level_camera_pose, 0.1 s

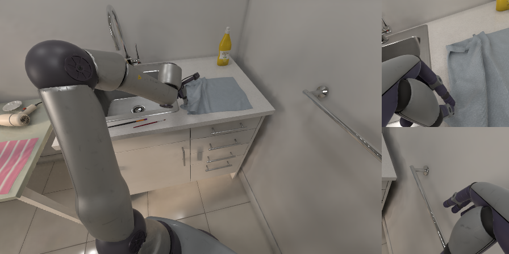R 409 217 191, 0 100 0, 62 0 78, 106, tips 16 -12 136, 28 115 137, 6 116 138, -18 116 134. L -27 490 600, 32 95 7, 35 -5 -93, 0, tips 16 -45 135, 23 -54 136, 5 -32 80, -11 -28 70. Head 27 49. Camera 1442, 0 75 66, 100 0 0
R602554298500600500562500578106t500500500i500500500m500500500r500500500 L493623400532595507535495407000t500500500i500500500m500500500r500500500 E500500

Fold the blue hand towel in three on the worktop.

L493625400533594507536494407000t500498502i500497502m500496519r500497519 E499500
